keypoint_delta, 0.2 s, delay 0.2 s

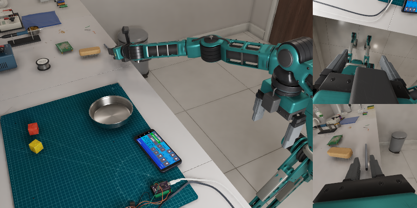R -196 703 1223, -55 38 74, 80 -1 60, 30. L 281 528 537, 0 100 0, -45 0 89, 94. Camera 726, 0 64 77, 100 1 0

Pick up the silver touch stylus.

R497507502503497503503497502 L500500500
